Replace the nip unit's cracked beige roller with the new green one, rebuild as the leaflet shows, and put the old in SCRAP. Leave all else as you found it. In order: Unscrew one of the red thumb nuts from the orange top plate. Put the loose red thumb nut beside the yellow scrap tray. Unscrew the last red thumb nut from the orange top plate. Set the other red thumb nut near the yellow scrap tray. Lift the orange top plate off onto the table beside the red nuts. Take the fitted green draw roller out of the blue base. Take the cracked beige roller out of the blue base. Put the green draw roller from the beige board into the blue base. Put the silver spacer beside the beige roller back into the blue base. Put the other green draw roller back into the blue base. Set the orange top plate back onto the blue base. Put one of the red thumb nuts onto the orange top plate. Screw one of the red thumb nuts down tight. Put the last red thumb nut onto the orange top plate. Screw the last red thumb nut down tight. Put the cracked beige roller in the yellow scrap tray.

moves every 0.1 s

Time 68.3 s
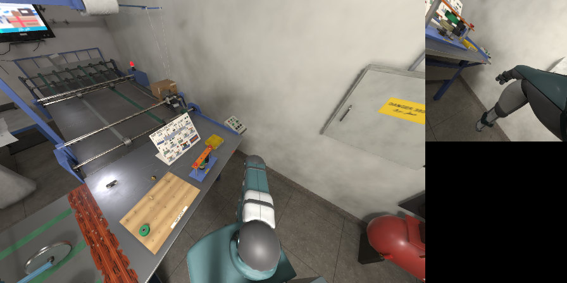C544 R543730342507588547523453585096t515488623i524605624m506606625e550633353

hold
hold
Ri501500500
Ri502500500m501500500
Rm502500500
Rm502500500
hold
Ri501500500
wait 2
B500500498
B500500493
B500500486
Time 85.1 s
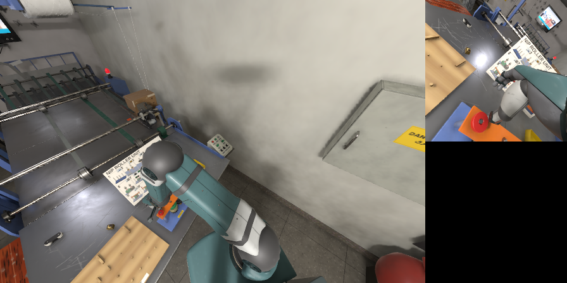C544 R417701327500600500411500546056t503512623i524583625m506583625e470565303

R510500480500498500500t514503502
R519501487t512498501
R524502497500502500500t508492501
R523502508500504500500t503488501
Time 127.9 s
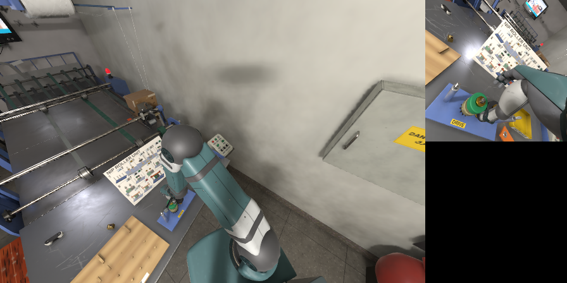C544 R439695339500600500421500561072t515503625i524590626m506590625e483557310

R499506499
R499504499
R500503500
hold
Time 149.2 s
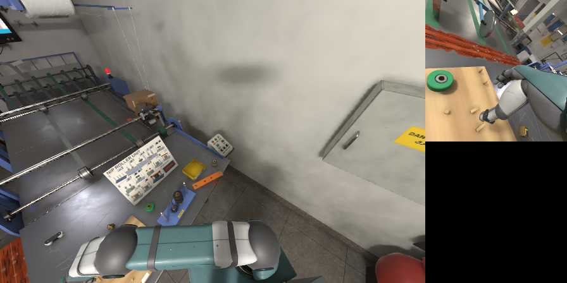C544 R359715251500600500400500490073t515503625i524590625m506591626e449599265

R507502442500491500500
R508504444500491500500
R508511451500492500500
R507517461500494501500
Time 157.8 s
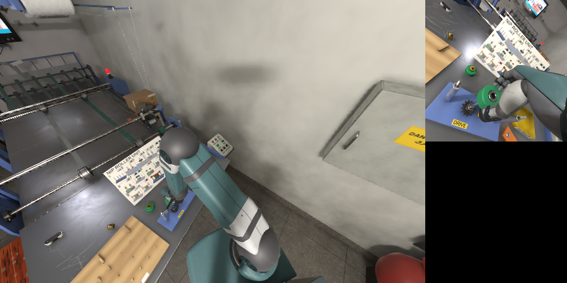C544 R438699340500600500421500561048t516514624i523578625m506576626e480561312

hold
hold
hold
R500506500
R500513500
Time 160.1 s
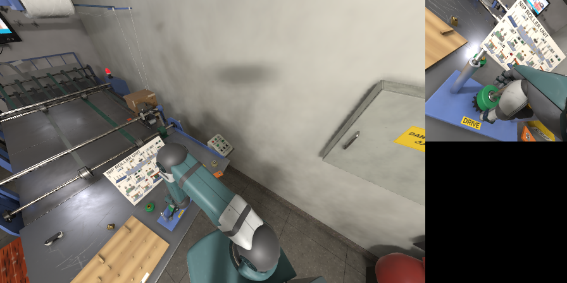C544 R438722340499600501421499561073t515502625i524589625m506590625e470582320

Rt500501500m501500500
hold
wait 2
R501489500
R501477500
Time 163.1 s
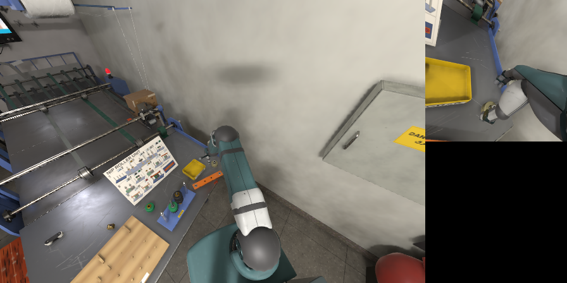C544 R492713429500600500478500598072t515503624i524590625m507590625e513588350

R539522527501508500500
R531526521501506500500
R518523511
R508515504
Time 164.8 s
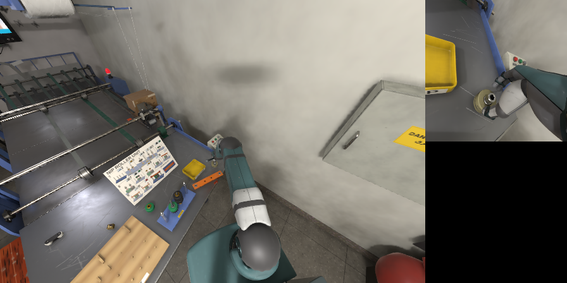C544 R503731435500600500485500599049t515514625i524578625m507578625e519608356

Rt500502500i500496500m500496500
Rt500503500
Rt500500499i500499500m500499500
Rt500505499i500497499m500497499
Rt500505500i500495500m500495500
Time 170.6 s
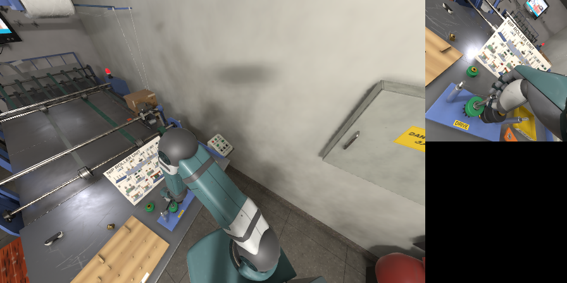C544 R438699339500600500420500560013t515531624i523557625m506560626e479561312

R500503500
R500504500
R500504501
R500504501t499515495
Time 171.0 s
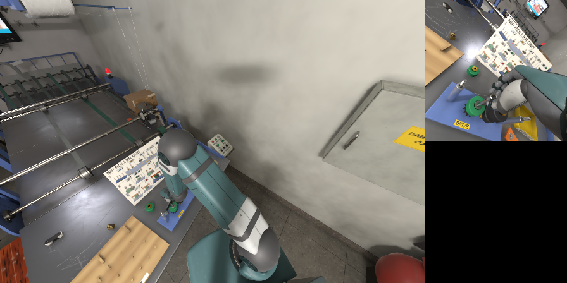C544 R437701339500600500420500560013t515531624i523557625m506560626e478562312

R501503500
R501503500
hold
hold
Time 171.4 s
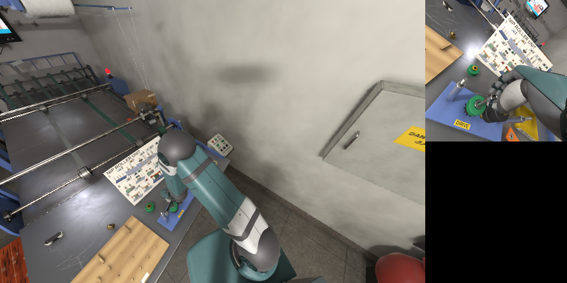C544 R438702339500600500420500561013t514531624i523557625m506560626e478563313

hold
R500506500
R500514500t502515496
R500525500
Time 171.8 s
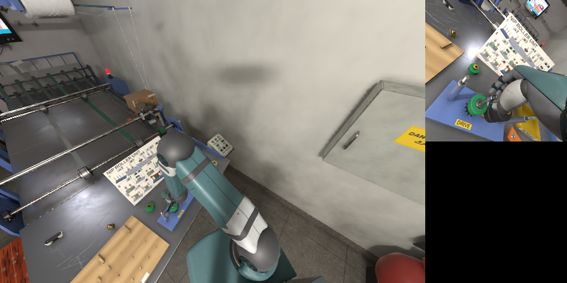C544 R437706339500600500420500561013t514531624i523557625m506560626e476566314

R500532500
R500531500
R500524500
R500513500
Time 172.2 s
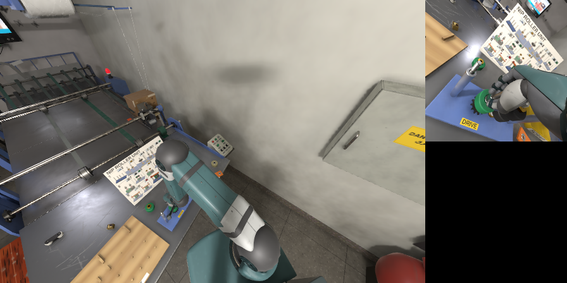C544 R438717339500600500420500561013t514531624i523557625m506560625e471576318

hold
hold
hold
Rt501512497i499495498m500493497
Rt500504499i500498499m500498499
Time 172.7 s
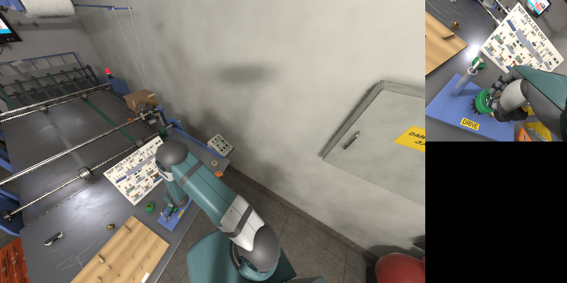C544 R437718339500600500420500561013t514531624i523557625m506560625e471577318

Rt500499500i500501500m500501500
Rt500497500i500504500m500503500
Rt500495500i500505500m500505500
Rt501487500i500517500m500515500
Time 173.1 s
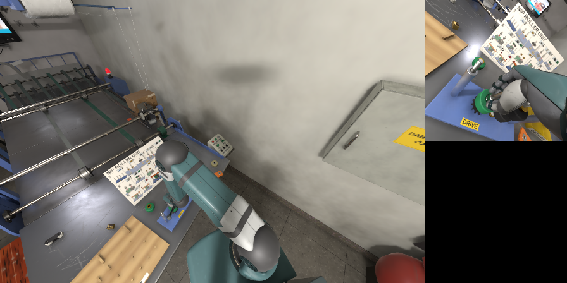C544 R437718339500600500420500561018t514528625i523559625m506562626e471577318

Rt501490500i500515500m500512500
Rt501495500i500511500m500508500
hold
hold
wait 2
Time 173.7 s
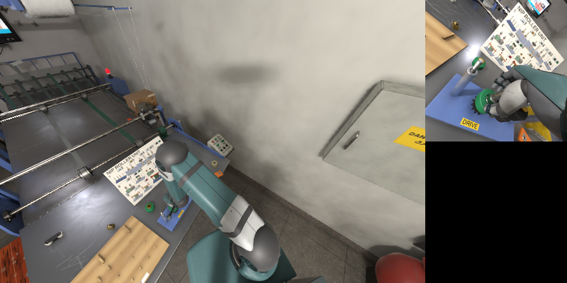C544 R437718339500600500420500561040t515519625i523574625m506574626e471577318

R501485500t500495500i500505500m500505500
R501469500t500484500i500516500m500516500
R500455500
R498453500500499500500
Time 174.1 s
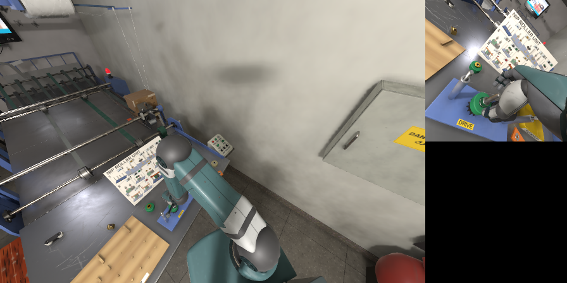C544 R438707339500600500420500561064t515508625i524587625m506587626e475568315

R483464503500498500500
R466480507500496500500
R452496509500495500500
R447508508500495500500
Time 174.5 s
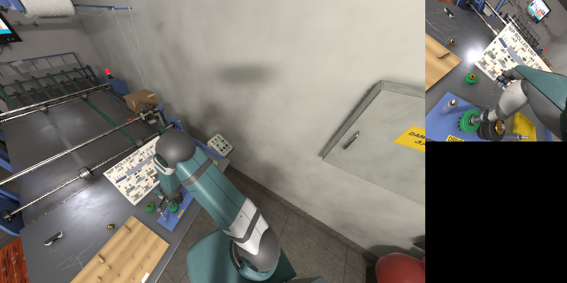C544 R426697341500600501418499557072t515503625i524590625m506590626e477562310

R450521506500495500500
R454530504500496500500
R457536502500496501500
R458538502500496501500
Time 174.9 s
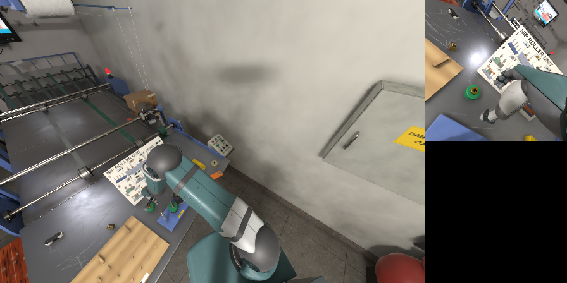C544 R408706343500600500415500552072t515503625i524590625m506590626e467576311

R466540501
R475539501500498501500
R487529500
R496518500
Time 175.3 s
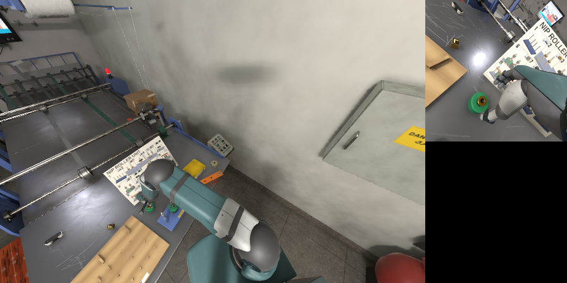C544 R396723343501600500413501549072t515503625i524590625m506590626e460593312

R500510500
R501507500
R500504500
hold
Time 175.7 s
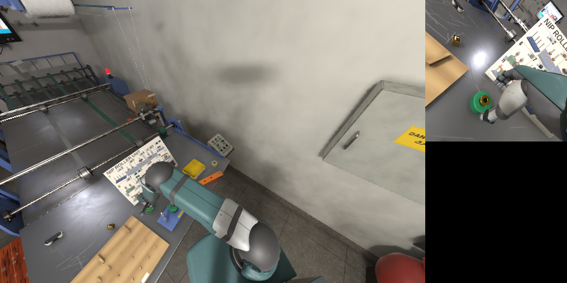C544 R395726343500600500413500549072t515503625i524590625m506590626e459596312

R501501499
hold
hold
hold
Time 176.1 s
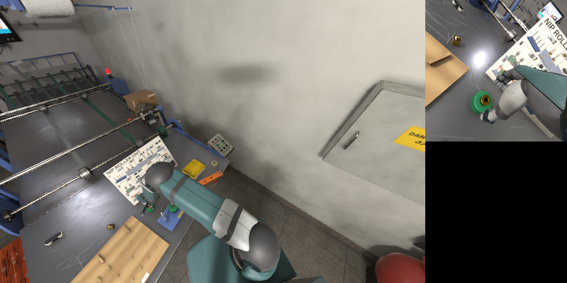C544 R395726343500600500413500549072t515503625i524590625m506590626e459596312

R501510500
R501520500
R501526500
R501525500
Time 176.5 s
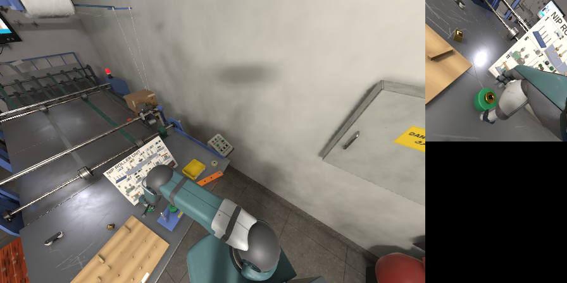C544 R396733343500600500413500549072t515503625i524590625m506590626e458602313

R501516500
R500506500
hold
hold
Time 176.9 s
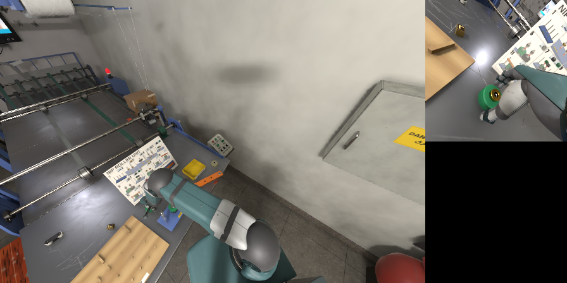C544 R396737343500600500413500549072t515503625i524590625m506590626e458606313

Rt500504500i500494500m500495500
hold
Rt500504500i500494500m500495500
Rt500504500i500494500m500495500
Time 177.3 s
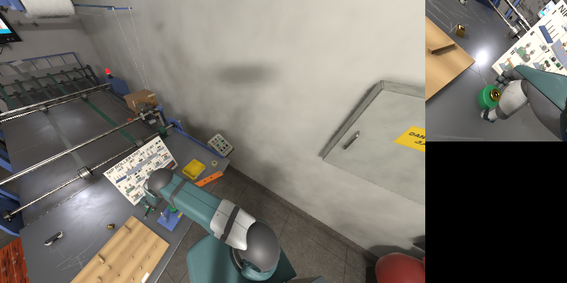C544 R396737343500600500413500549063t515507625i523584625m506585626e458606313

Rt500504500i500495500m500495500
Rt500504500i500495500m500495500
Rt500504500i501500500m500495500
Rt500504500i500501500m500495500
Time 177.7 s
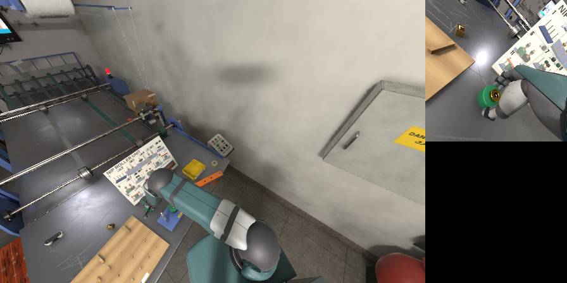C544 R396737343500600500413500549054t515511625i524580625m506580626e458606313

Rt500504500i500501500m500499500
Rt500504500
Ri500498500m500497499
Rt501510499i500494500m500492498
Rt501517497i499491499m500489497
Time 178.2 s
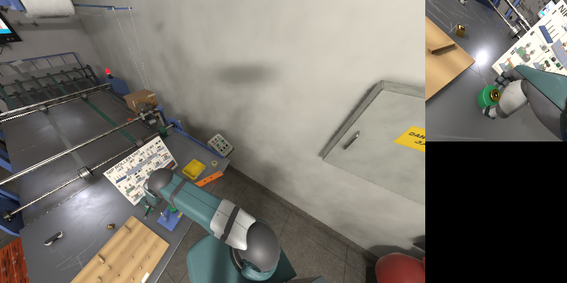C544 R396737343500600500413500549050t515514625i524579625m506579625e458606313

Rt501519497i499491499m500488497
R500498500t501520496i499490498m500487497
R500494500i499490499
R504483500
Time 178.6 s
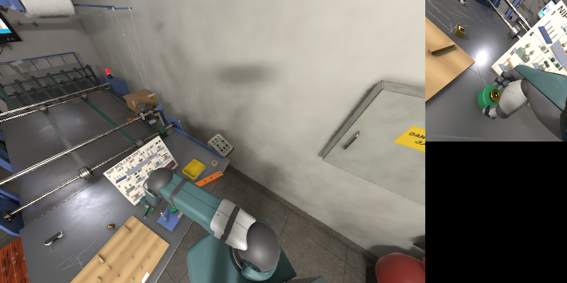C544 R396736343500600500413500549048t516515624i524578625m506578625e458605313

R511467500i499491499
R520455500500501500500
R528451500500502500500
R533451500500503500500
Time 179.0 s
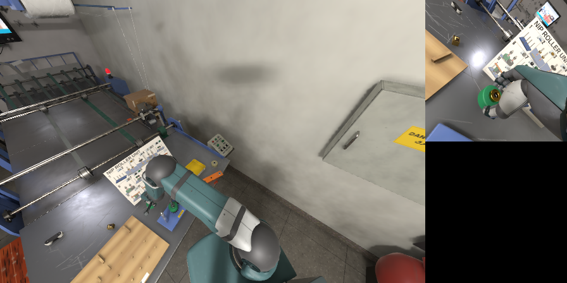C544 R404718343499600501414499551048t516515624i524578625m506578625e462588313

R534452500500504499500
R534452499499504499500
R535452498499504499500
R539456496500504499500
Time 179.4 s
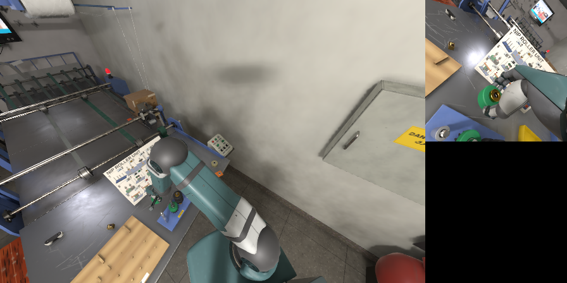C544 R418698342499600501417499555048t516515624i524578625m506578625e473567310

R545465494500504499500
R547479493500505499500
R544493494500505500500
R532504496500504499500
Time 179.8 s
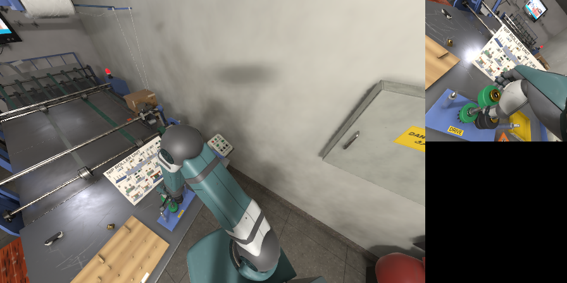C544 R436691340499600501420499560048t516515624i524578625m506578625e483555309

R516509498
R504509500
R501508501
R501505501
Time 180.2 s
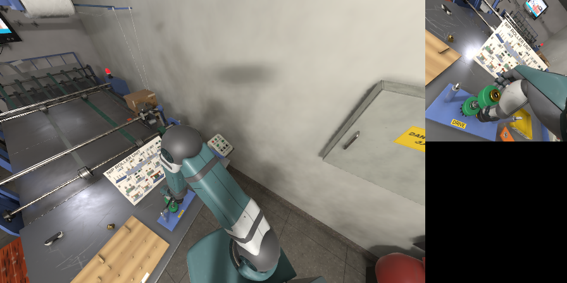C544 R439695339500600501421500561048t516515624i524578625m506578625e482557310

R500502501
R500501500500500500500
hold
hold
hold
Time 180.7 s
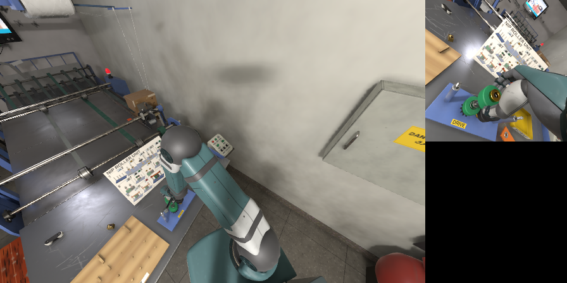C544 R439696339500600500421500561048t516515624i524578625m506578625e482558311

R499500500
R499501499
R499502499
R500502500
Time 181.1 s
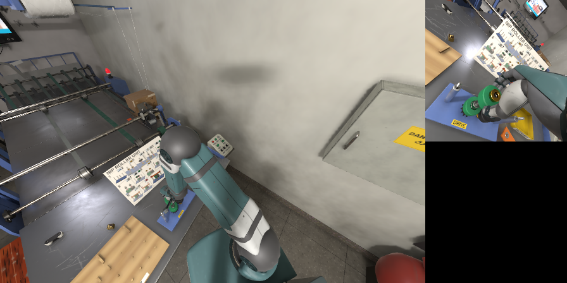C544 R438697339500600500420500561048t516515624i524578625m506578625e481558311

R500503500
R500503500
R500503500t500520497
R500503500
